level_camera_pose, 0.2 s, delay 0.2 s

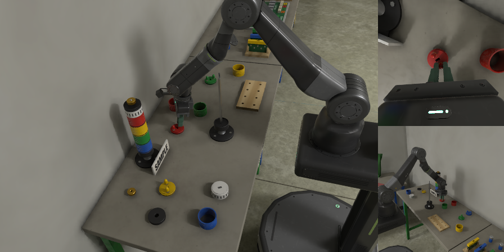R -126 876 953, -18 98 -3, -16 0 99, 11. Base. Camera 911, -7 69 72, 99 10 0
R468719488482598497484500599011 B500500500

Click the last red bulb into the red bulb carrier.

R468718488482598497484500599000
